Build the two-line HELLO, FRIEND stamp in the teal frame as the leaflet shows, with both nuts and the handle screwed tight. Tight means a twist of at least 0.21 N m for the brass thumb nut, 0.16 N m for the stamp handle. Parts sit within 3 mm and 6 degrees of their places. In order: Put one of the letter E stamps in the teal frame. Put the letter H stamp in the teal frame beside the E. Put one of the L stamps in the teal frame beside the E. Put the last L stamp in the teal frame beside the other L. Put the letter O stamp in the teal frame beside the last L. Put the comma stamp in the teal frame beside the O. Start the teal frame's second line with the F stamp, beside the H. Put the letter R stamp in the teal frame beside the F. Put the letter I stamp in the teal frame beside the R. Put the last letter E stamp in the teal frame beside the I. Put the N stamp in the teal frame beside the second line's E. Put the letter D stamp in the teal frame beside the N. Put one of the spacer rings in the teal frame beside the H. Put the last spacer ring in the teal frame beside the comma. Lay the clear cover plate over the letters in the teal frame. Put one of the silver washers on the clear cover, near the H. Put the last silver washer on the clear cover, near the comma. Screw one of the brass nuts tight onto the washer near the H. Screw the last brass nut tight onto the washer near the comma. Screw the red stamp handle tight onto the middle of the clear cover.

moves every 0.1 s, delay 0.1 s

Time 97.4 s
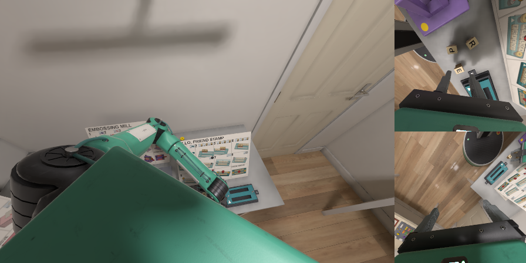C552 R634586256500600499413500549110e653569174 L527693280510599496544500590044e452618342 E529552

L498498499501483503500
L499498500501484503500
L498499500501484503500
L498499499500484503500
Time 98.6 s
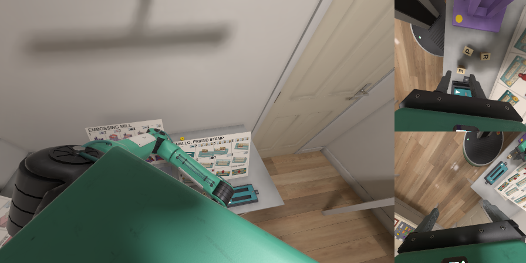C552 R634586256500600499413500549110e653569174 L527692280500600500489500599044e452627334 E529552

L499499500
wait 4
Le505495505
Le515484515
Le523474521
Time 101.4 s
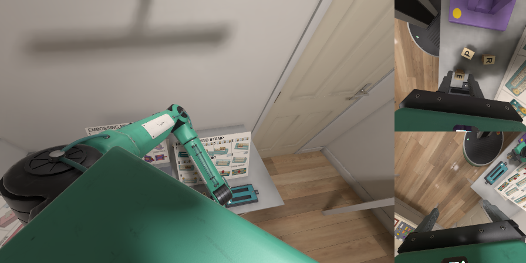C552 R634586256500600499413500549110e653569174 L526700281500600500488500599038e477603347 E529552

hold
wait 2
L499499498
L499499497500499500462
hold
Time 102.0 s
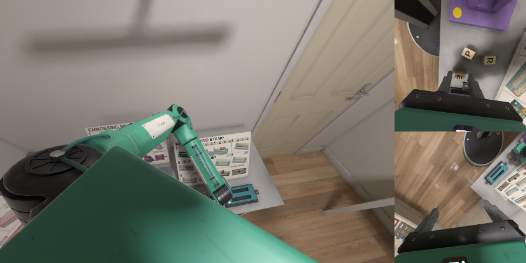C552 R634586256500600499413500549110e653569174 L526700280500600500487500599030e477604347 E529552

hold
hold
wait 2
L498493500e503493503
L498484500
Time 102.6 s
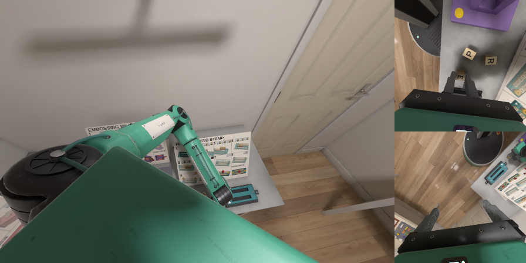C552 R634586256500600499413500549110e653569174 L526700280500600500487500599023e477604346 E529552

L500475502
L501470505
L502465507
L503463508e501474511
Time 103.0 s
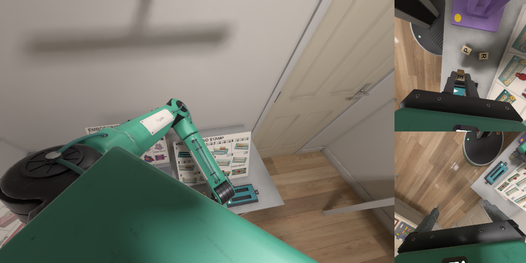C552 R634586256500600499413500549110e653569174 L527689281500600500487500599023e477598350 E529552

L502467507e502475510
L501473505
L500479504
L500485503
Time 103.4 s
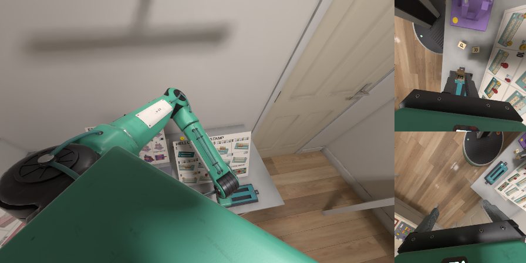C552 R634585256500600499413500549110e653569174 L528676284500600500487500599023e477588354 E529552

L499492501
L499497500
hold
hold
hold
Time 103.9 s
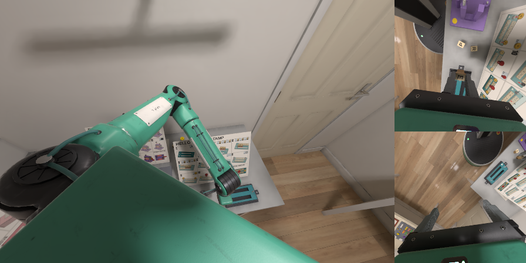C552 R634585256500600499413500549110e653569174 L528673285500600500487500599023e476585355 E529552

B498497502
B492489510
B484478522
B476466533
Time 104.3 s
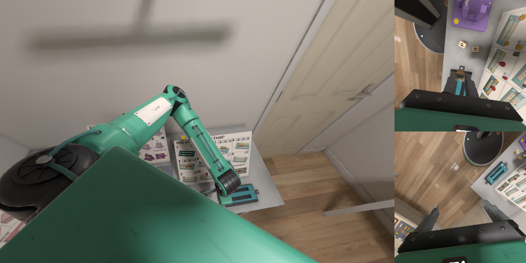C552 R634585256500600499413501549110e652569172 L529673284500600500487500599023e478585354 E529552

B470457540
B467451546
B466449548
B466450547
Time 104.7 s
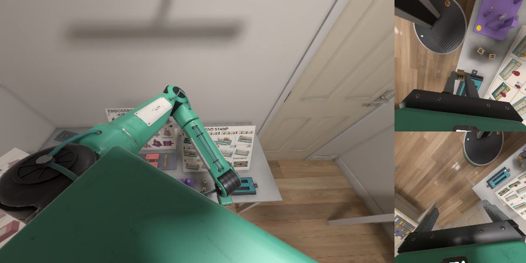C552 R634585256500600500413500549110e653569174 L529673285500600500487500599023e477586355 E529552

B469455543
B474463537
B481473527
B489484516
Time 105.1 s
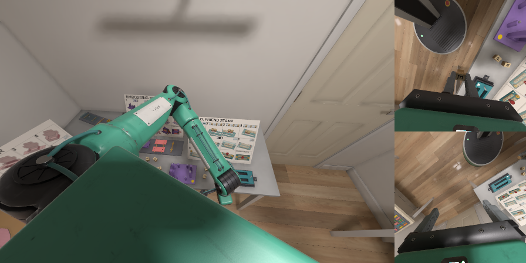C551 R634586257500600500413500549110e651570176 L528673286500600500487500599023e476585358 E529552

hold
hold
hold
hold
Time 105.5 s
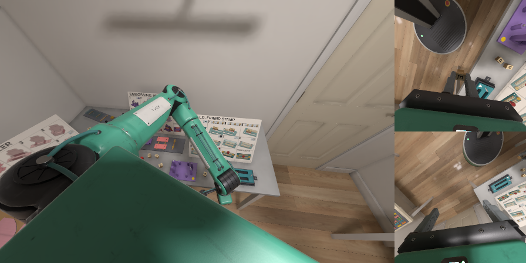C552 R633585257500600499413500549110e653570175 L528673285500600500487500599023e476585355 E529552

hold
hold
hold
hold
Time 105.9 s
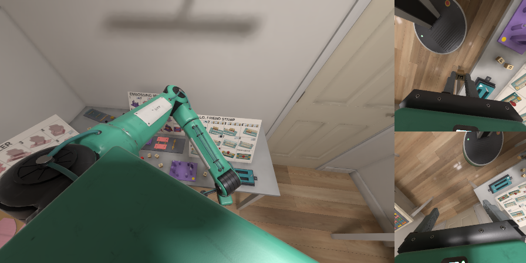C552 R634585256500600499413500549110e652569174 L528673285500600500487500599023e477585355 E529552

hold
hold
L503501505500501500500
L508502512500502500500
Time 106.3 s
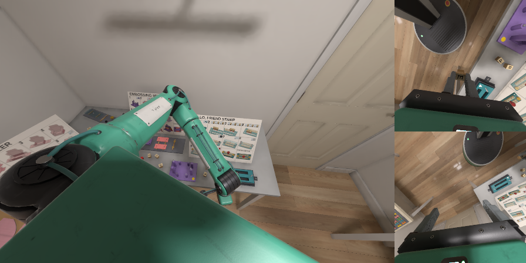C552 R634585256500600499413500549110e653569174 L528673285500600500487500599023e476585354 E529552

L512504520500504500500
L515505526500505500500
L517505532500506499500
L519506534500506499500e500489503
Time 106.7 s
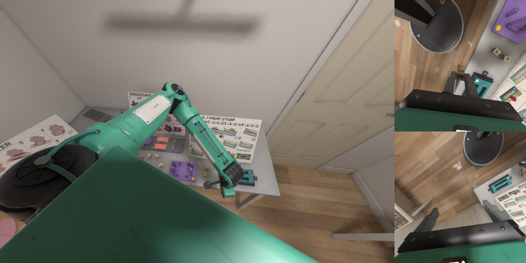C552 R634585256500600499413500549110e653569174 L535675294499600500493500600023e476583356 E529552

L520507535500507500500e504490501
L522508536500507500500e506493500
L524507536500507499500
L524507536501506499500
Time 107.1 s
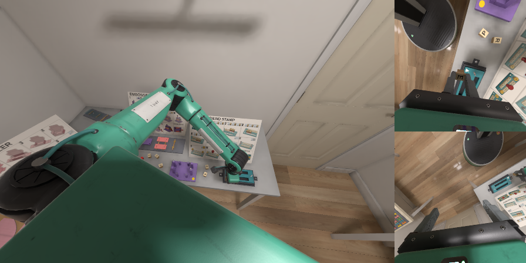C552 R634586256500600499413500549110e653569174 L544679310499600499503501600023e477579356 E529552

L524507535501506500500
L522510531500506500500
L519513522
L515516512501502499500e514510492
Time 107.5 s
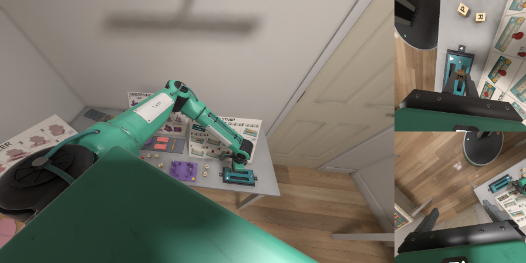C552 R634585256500600499413500549110e653569174 L554683324499600499512501599023e480580355 E529552

L511514505501501499500e513508493
L507511501
hold
L499501500
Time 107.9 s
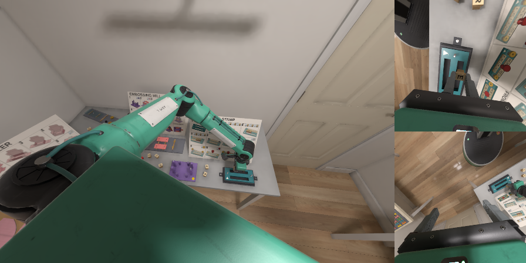C552 R634585256500600499413500549110e652569174 L559689326500600500513500599023e484584352 E529552

hold
hold
hold
L499501499
L500503499
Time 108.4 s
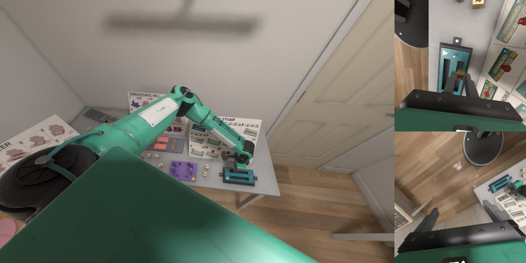C552 R634585256500600499413500549110e653569174 L559689326500600500513500599023e484584352 E529552

L499506498
L499507498
L499507498
L500506499
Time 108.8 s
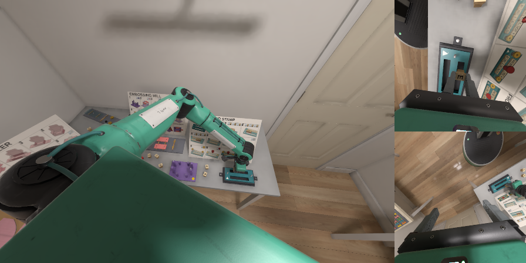C552 R634585256500600499413500549110e652569174 L559691325500600500513500599023e485586351 E529552

L499505500
L499503500
L499501499
hold
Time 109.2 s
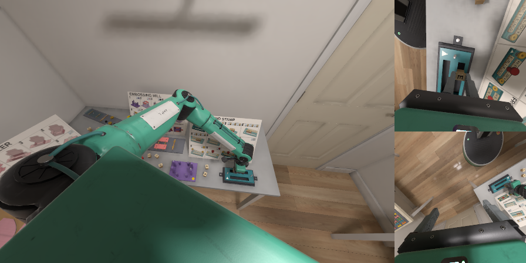C552 R634585256500600499413500549110e652569174 L559694325500600500513500599023e485588351 E529552

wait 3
L499501499
L500502499
L500503499
L500505499
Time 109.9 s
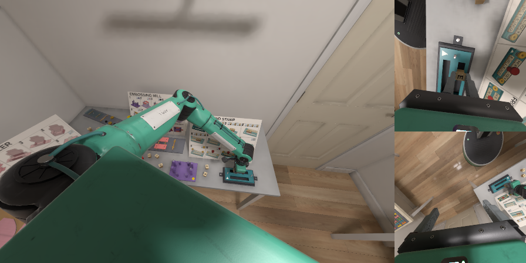C552 R634585256500600499413500549110e653569174 L560694325500600501513499599023e486588350 E529552

L499504500
L499501500
L498500499
hold
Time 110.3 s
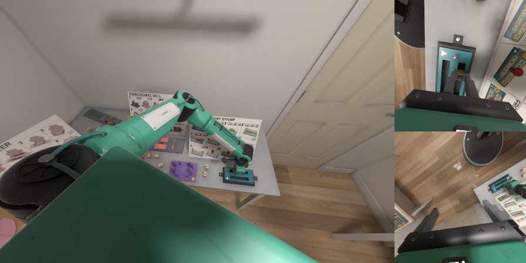C552 R634585256500600499413500549110e652569174 L560696325500600500513500599023e486589350 E529552

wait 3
L499500499
L499501499
L499503499
L499504499
